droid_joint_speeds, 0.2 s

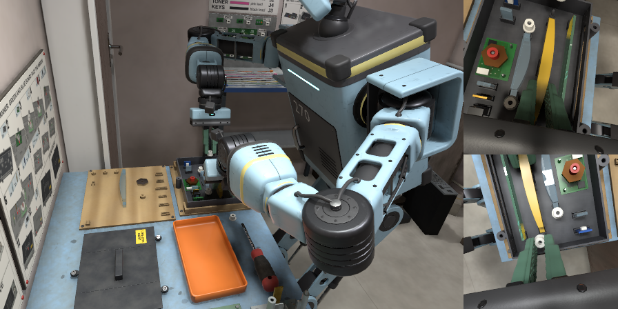R joints 112 44 -97 131 -96 69 -1, 361 -101 920, 1 26 -96, 100 -2 0, 12. L joints 96 41 -92 125 -105 52 -8, 363 25 881, -2 -58 -81, -100 3 0, 13. Torso joints 430. Base. Camera 599 758 1399, -30 -82 -48, -95 29 9

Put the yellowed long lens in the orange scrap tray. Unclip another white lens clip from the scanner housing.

[-0.03, 0.52, 0.11, 0.18, 0.14, -0.21, -0.38, 1.00, 0.15, 0.00, 0.05, 0.10, 0.11, 0.08, 0.09, 1.00, -0.002, 0.000, 0.000, 0.00]
